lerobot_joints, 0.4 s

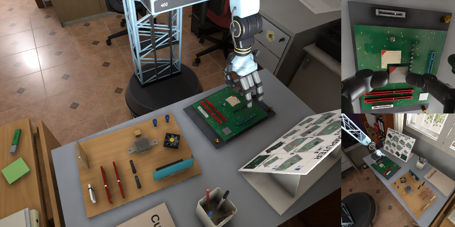R joints -4 38 -1 119 4 14 -6, 671 40 838, 17 2 -98, 98 11 17, 25, tips 0 -27 158, 30 94 176, 0 22 160, -30 95 176. Torso joints 505. Camera 1146 -508 1552, -55 27 -79, 45 89 -1
{"j1.pos": -4.1, "j2.pos": 37.5, "j3.pos": -0.7, "j4.pos": 118.7, "j5.pos": 3.5, "j6.pos": 13.8, "j7.pos": -6.0, "grip.pos": 17, "thumb_x.pos": 0.0, "thumb_y.pos": -26.5, "thumb_z.pos": 157.6, "index_x.pos": 30.3, "index_y.pos": 94.4, "index_z.pos": 176.1, "middle_x.pos": 0.0, "middle_y.pos": 22.1, "middle_z.pos": 159.7, "ring_x.pos": -30.3, "ring_y.pos": 95.5, "ring_z.pos": 175.9, "t1.pos": 505.0}

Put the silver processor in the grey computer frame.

{"j1.pos": -3.9, "j2.pos": 38.2, "j3.pos": -0.5, "j4.pos": 118.7, "j5.pos": 3.6, "j6.pos": 13.2, "j7.pos": -6.1, "grip.pos": 7, "thumb_x.pos": 0.0, "thumb_y.pos": -23.0, "thumb_z.pos": 156.2, "index_x.pos": 30.3, "index_y.pos": 94.5, "index_z.pos": 176.4, "middle_x.pos": 0.0, "middle_y.pos": 16.9, "middle_z.pos": 157.1, "ring_x.pos": -30.3, "ring_y.pos": 95.1, "ring_z.pos": 176.1, "t1.pos": 505.0}
